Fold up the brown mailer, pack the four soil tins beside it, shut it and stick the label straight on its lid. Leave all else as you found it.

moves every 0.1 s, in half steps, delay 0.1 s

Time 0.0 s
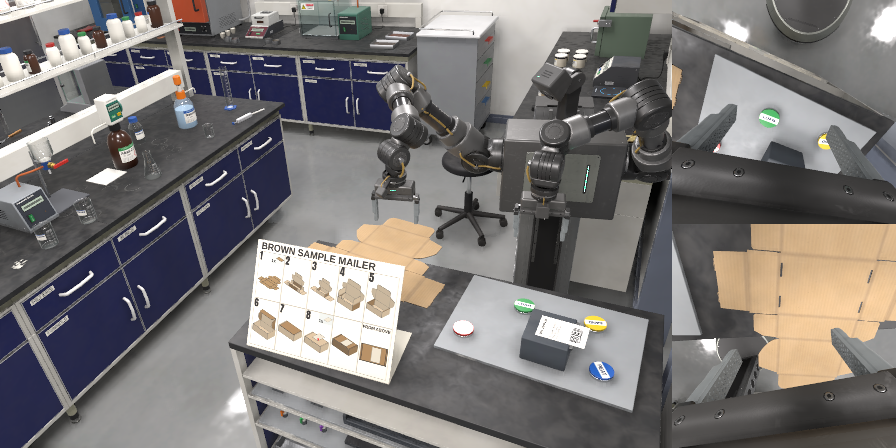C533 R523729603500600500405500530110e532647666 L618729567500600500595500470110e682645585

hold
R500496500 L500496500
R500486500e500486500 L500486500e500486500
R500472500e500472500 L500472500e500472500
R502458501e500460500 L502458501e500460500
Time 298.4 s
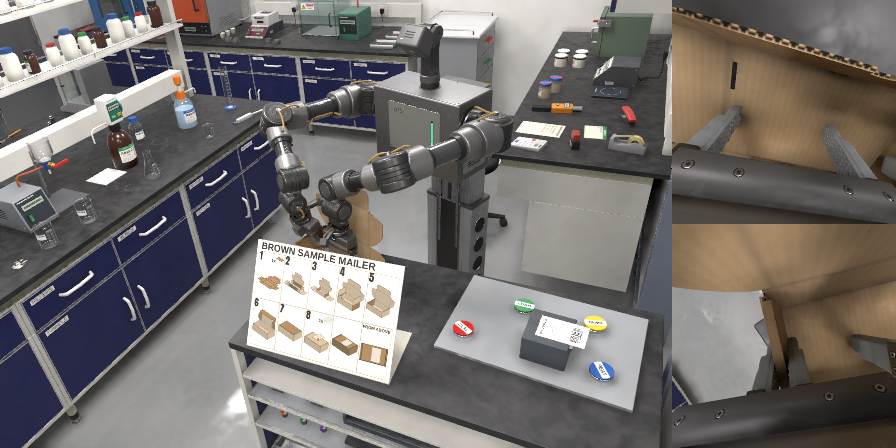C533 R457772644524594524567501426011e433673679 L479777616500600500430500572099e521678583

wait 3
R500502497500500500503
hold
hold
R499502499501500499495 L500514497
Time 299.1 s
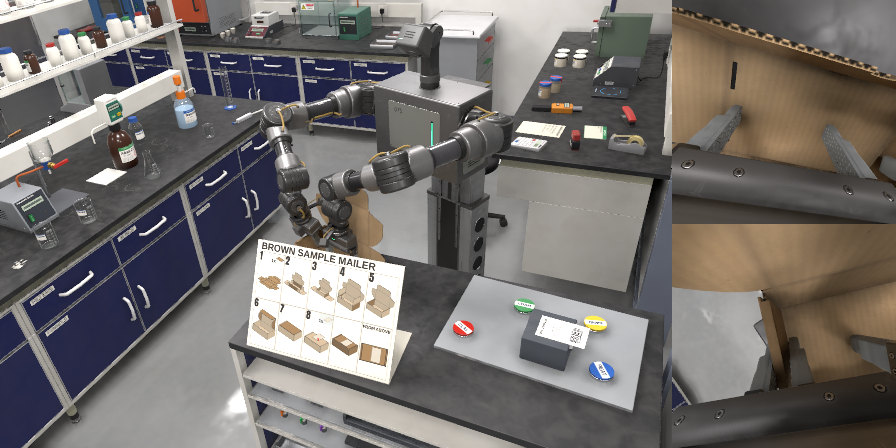C533 R457772644524594524567501426014e433673679 L479777616500600500430500572099e521678583

hold
hold
hold
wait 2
R500502497501500501500
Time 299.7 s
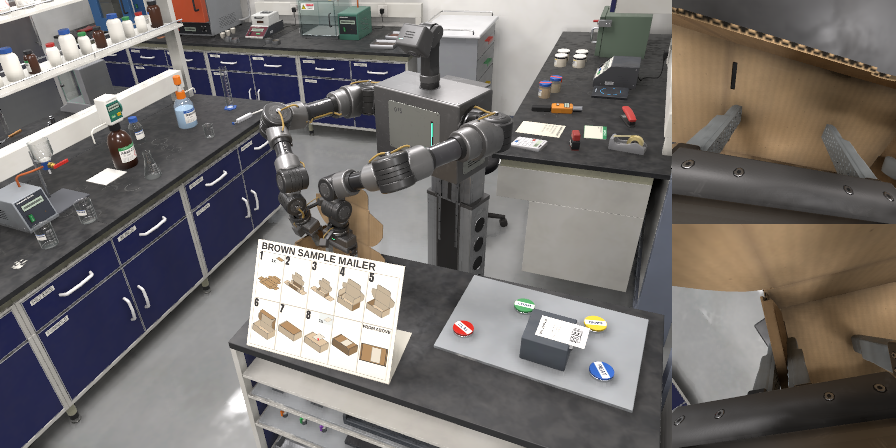C533 R457772644525594524567501426010e433673679 L479777616500600500431500572099e521678583

R499502499503500503500
R499502499504500504500
hold
R497502500504500504500
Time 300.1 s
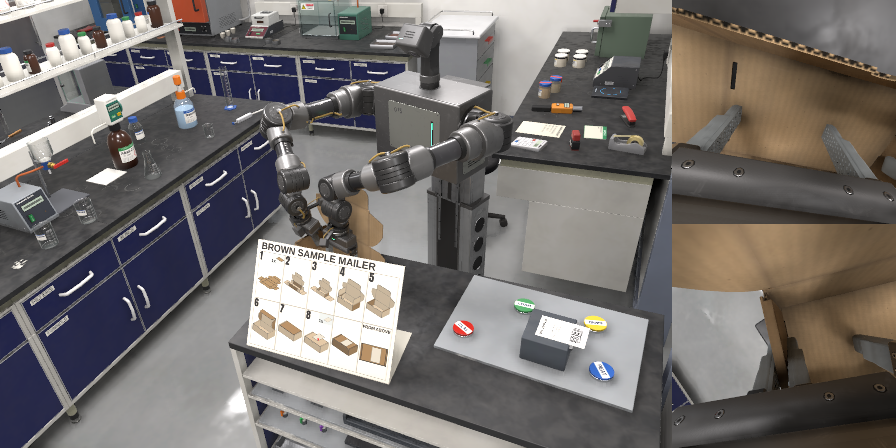C533 R457772645524594525567503426010e433673679 L479777616500600500431500572099e521678583

R497502500504498504500
R497504500506498505500
R497504500506500505500
R496504502506500505500
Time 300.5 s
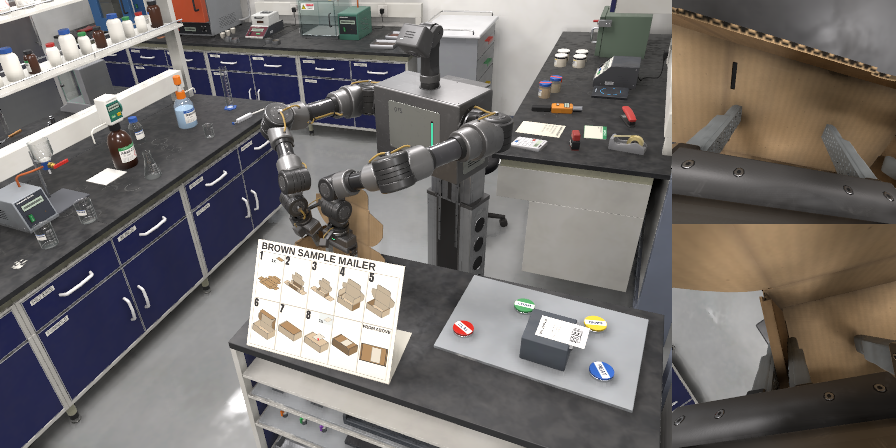C533 R457772645522594527567505426011e434673677 L479777616500600500431500572099e521678583

R496504502506500505500
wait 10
R496504502
R496506502
R496508502
R496510502
R496512502
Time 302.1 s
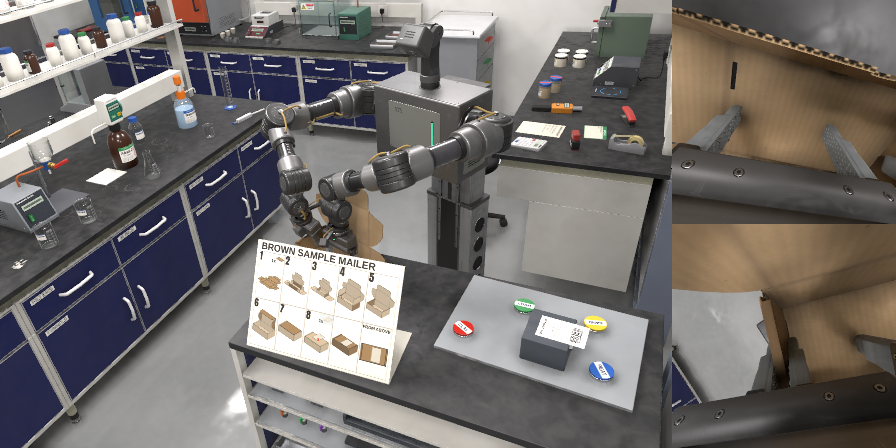C533 R457772645522594528567507426012e435673677 L479777616500600500431500572099e521678583

R496514502 L501516499
hold
R496516502
R496518502
R496520502
R496522502
R496522502
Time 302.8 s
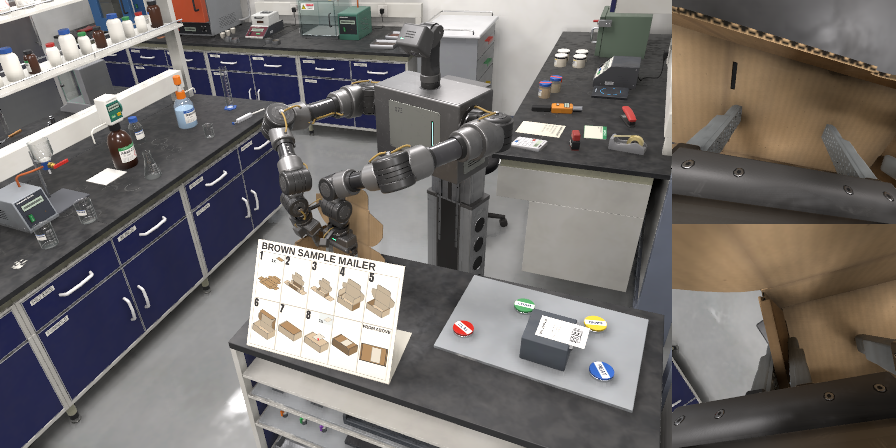C533 R457773645521594528567507426012e435673676 L479777616500600500431500572099e521678583

R496522502
hold
hold
hold
hold
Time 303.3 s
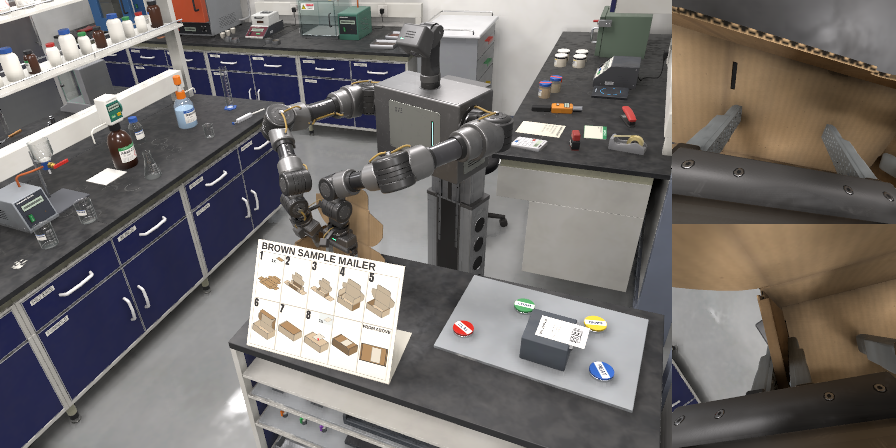C533 R457773645522594527567506426012e435674676 L479777616500600500431500572099e521678583

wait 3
L498502496
L501500496501500499496
L500486494500500500500
L498472493500500500491
L497458489500498500500
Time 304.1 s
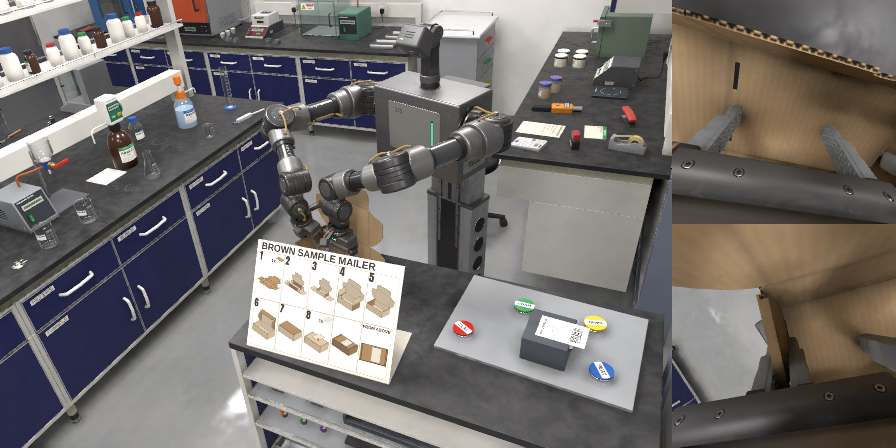C533 R457774645522594528567506426012e435674677 L479775615500600500431500572095e521677582

L499452486500492500493
L502450477500482500500
L503456473501472499494
L503462467501466499500
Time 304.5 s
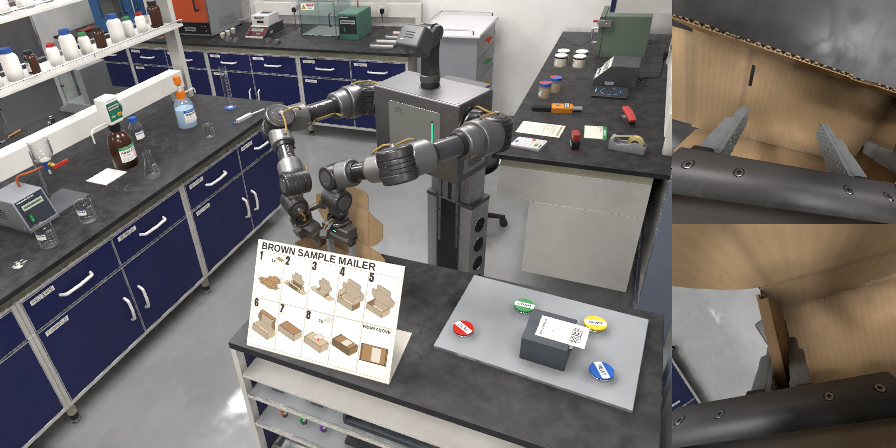C533 R457774645522594528567506426012e435674676 L479766612499600500426500567083e524670580

L503466467501464499496
L503472467501464499500
L504480469504464498500e522480479
L507486469508462500500e526488472
